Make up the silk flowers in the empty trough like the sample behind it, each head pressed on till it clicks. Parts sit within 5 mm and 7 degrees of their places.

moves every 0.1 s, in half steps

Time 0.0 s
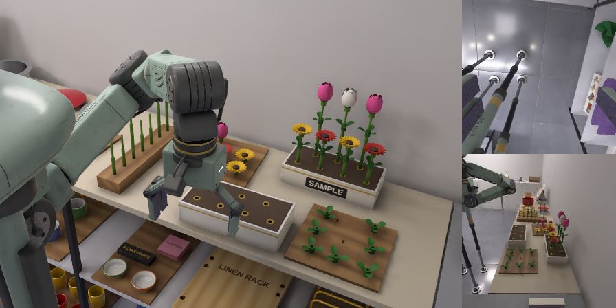C534 R493639403500600500593500464120e461612480

hold
R502488508504500499500e489480497
R505468519510500497500e469452494
R514452542519500493500e462444492
R525446568528500488500e463452494
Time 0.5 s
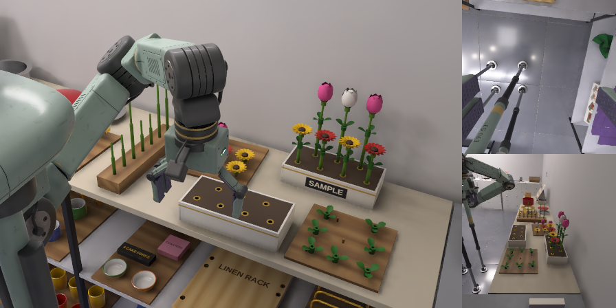C534 R495631410504599510593500464120e456605479

R532448582532500487500e450446493
R530450585532500487500e435436489
R525456572526500489500e441446490
R517470553517500493500e462470496
R513486532507500496500e479490500
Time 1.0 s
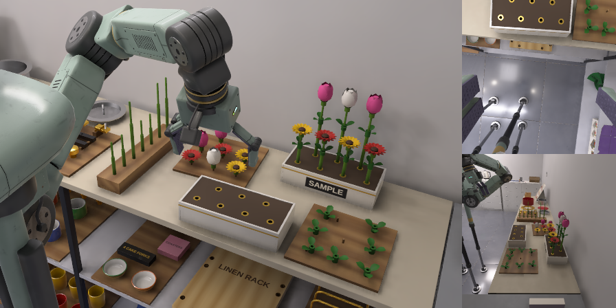C534 R501621428512594531593500464120e443592477

hold
hold
hold
hold
hold
R488502522501498502500e479502512
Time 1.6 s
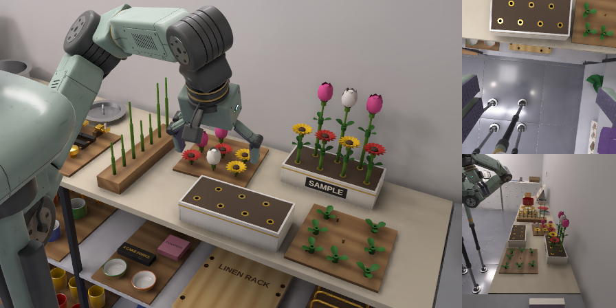C534 R502620429513594531593499463120e442592477

R474508547501496502500e455510525
R459514570498492501500e434522537
R453518584496486501500e420528541
R449520591494482502500e411532540
R449520591494482502485e411532531
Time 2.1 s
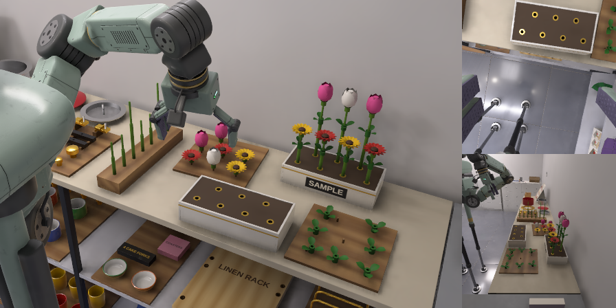C534 R491624447509595530596499473120e423598487

R449520591495482504500e411532523
R450520589495482504465e412524512
R450520589494482502500e402512499
R449520591496482501460e401506488
R449520591496482501462e413510487
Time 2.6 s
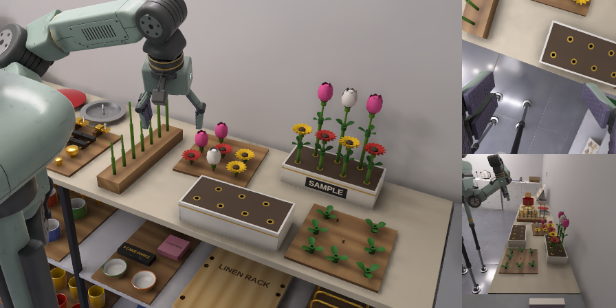C534 R477630472503597525599500489091e397604489

R451520591494482502460e420504481
R451520591494482502460e431508482
R449520591496482499460
R449522591496482499462e448516486
R451522591496482499466e452500478
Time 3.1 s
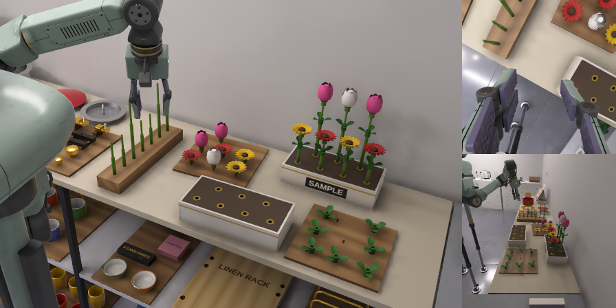C534 R463636497499598519600500506045e379608485

R450518589496482499500e465506485
R450518589496482499500
R452520588496486501500
R453520584498488501500
R465514566
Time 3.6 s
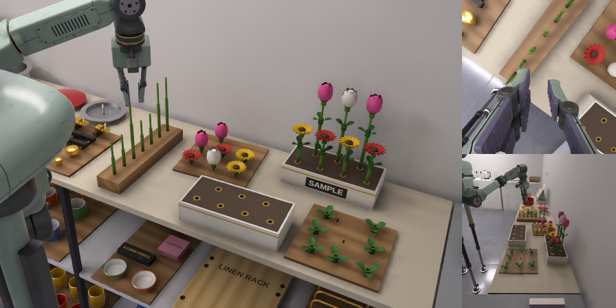C534 R449641521497599514598500521020e372613483

R476510546500498500500
R490504522
hold
hold
R502500499
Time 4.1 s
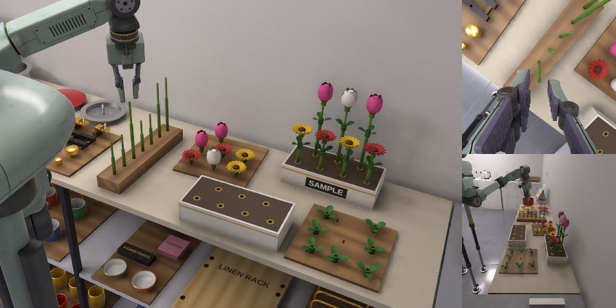C534 R446642527497599514598500522020e371614483

hold
R500500500
R500512500
R499532502e491508498
R499546504e487498491
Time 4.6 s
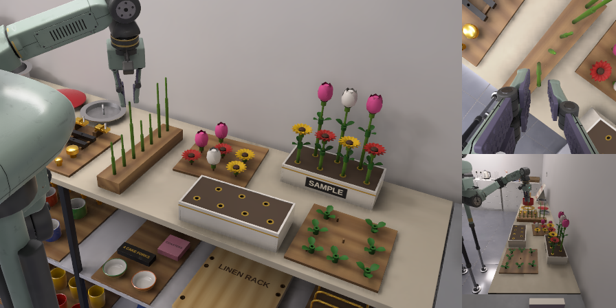C534 R446647528497599514598500522020e370615483

R499548504e487496491
R500540500
R500526500
R500514500
R500508500
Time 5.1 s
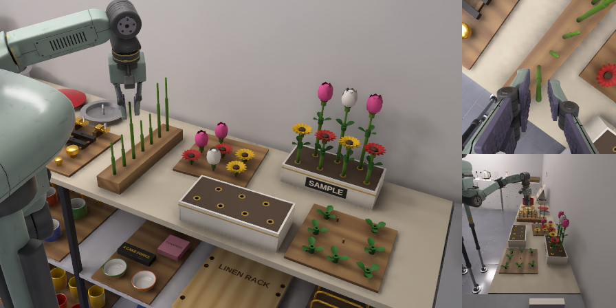C534 R446655528497599514598500522020e368616482

R500504500
hold
R500500500500500500480
hold
hold
hold
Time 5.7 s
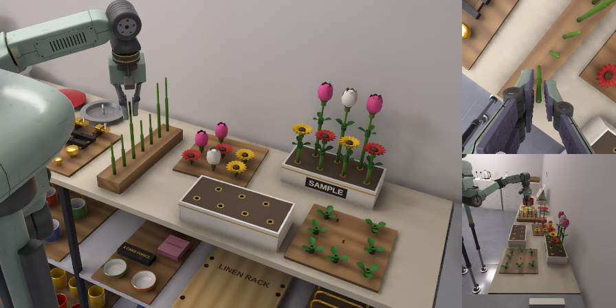C534 R446655528497599514598500522008e368616482

hold
hold
hold
hold
hold
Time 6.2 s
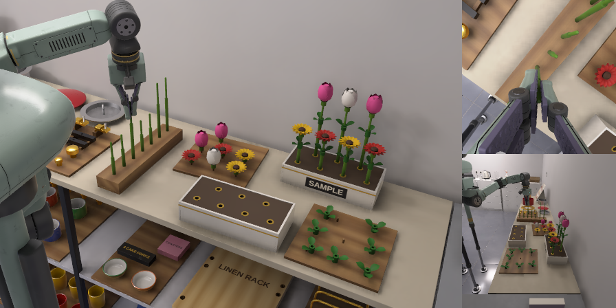C534 R446655528498599514598499522003e367617482

R498496501
R500490500
R500470500
R499450498
R503440497
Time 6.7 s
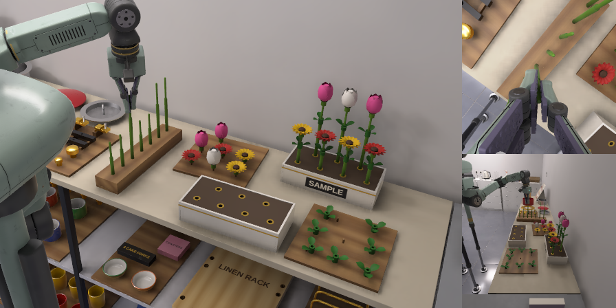C534 R446649528498599514598499522002e369614482

R512442492
R543454475500504500500
R570470455500508500500
R588484444500510500500
R593492440500512500500
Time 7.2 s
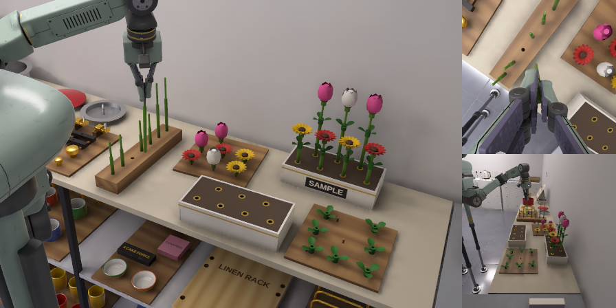C534 R459638519497599514599500517002e379606484

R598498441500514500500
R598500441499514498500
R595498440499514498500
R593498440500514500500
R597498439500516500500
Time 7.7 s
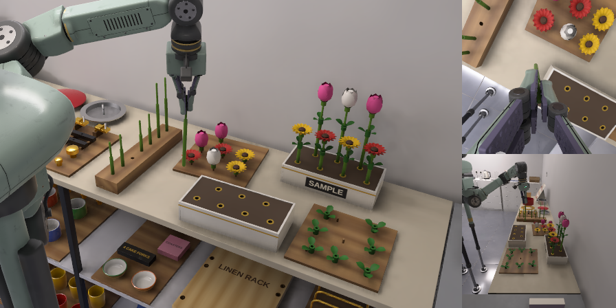C534 R485638503499599515600501504002e400602488

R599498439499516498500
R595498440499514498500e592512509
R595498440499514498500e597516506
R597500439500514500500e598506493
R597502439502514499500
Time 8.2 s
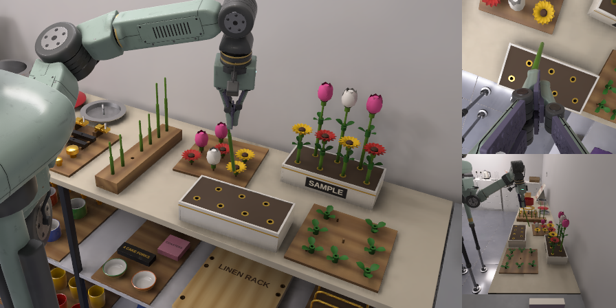C534 R512637487501599514600501490000e426602489

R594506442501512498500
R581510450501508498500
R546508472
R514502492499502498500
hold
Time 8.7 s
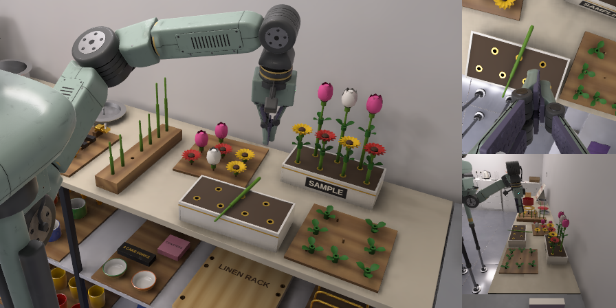C534 R529639477502599515599500484000e442603485

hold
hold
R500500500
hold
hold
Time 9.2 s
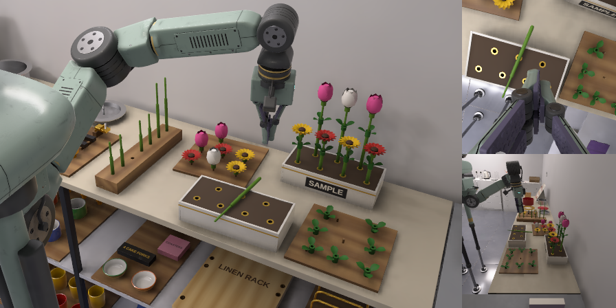C534 R529639477503599514599500483000e442603485

R498502501
R492518500498506501500
R484536501496512501510
R473556501492520502507
R468568503490528503513
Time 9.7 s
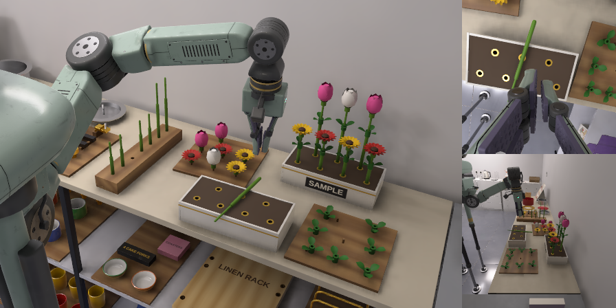C534 R524648477503599510596500472004e438607489

R465574502488532503500
R467572501489532505513
R467570501491530505500
R469564500491528505500
R473554501493520504500
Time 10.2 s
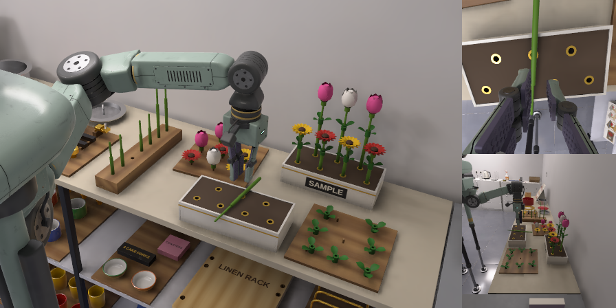C534 R515667477501600501585500447017e429620496

R482538501497510503500
R490520501
hold
hold
R500520500500502500500
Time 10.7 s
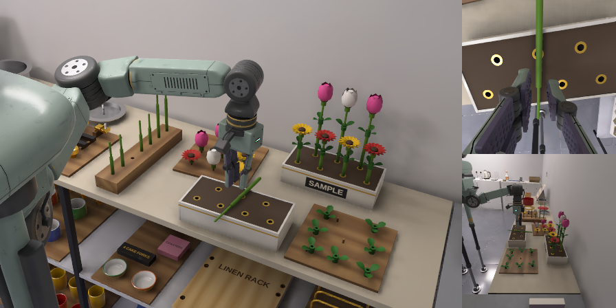C534 R514671477500600500583500444017e427624497

R500542500
R500550500
R500544500
R499530498
R498520501
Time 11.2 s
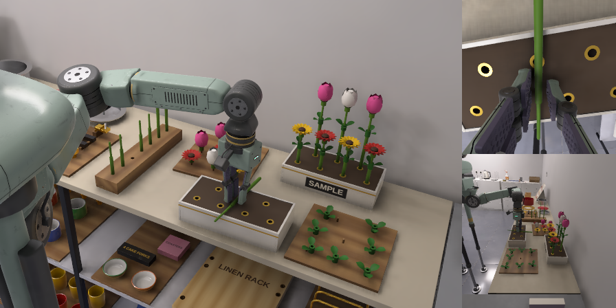C534 R514682477500600500583500443017e426629499

R500510500
R500504500
R500502500
R500500500500500500482
R500500500
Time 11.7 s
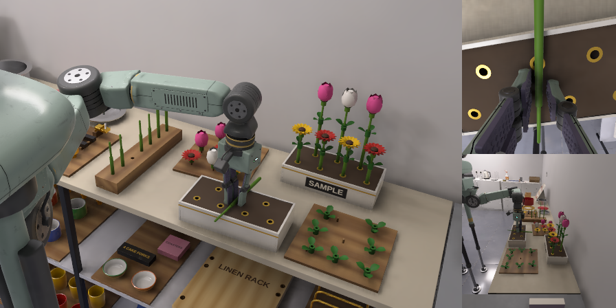C534 R513683477500600500583500444015e426630499

hold
hold
hold
hold
hold
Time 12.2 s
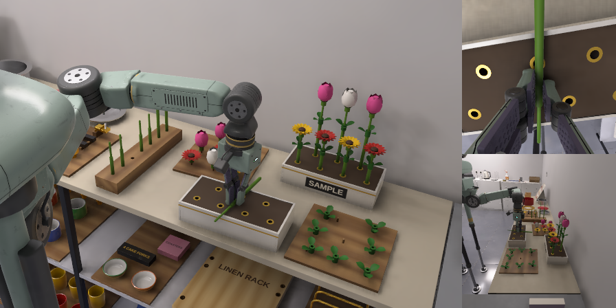C534 R513683477500600500583500444008e426630499

hold
hold
R500496500
R500488500
R500470500
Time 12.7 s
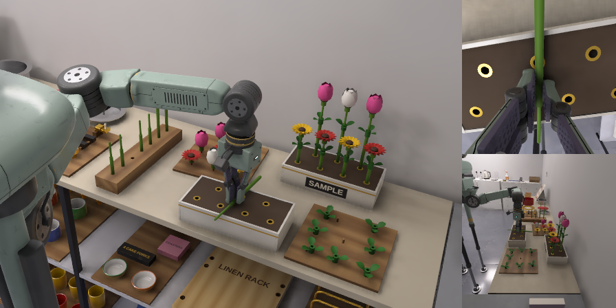C534 R513681477500600500583500444008e426629499

R500450500500498500500
R500436500500488500500
R500432500500478500500
R499440498495470504500
R501450496491464505500
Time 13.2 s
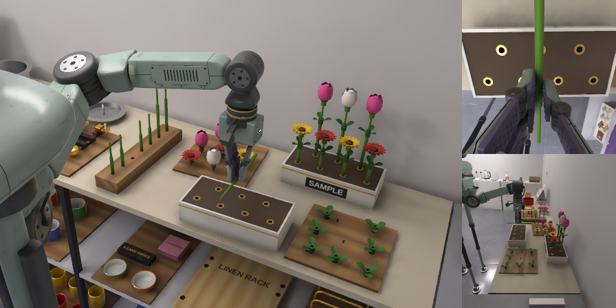C534 R513665477499600497591500460008e427621497

R501460496485466506500
R500464494479468508500
R500468494477468507500
R502470493478468504500
R502472491478468502500
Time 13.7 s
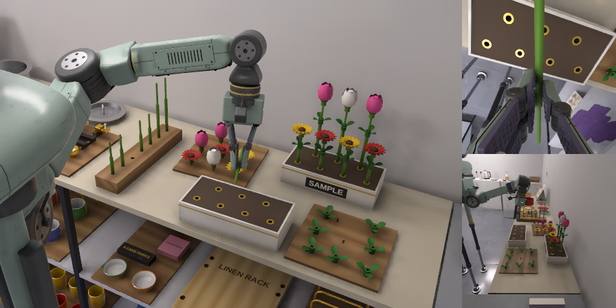C534 R514655475498598478599500489008e428619496

R501476489478468502500
R503478489477468500500
R503480489477470498500
R503482489476470496500
R503484489476468496500
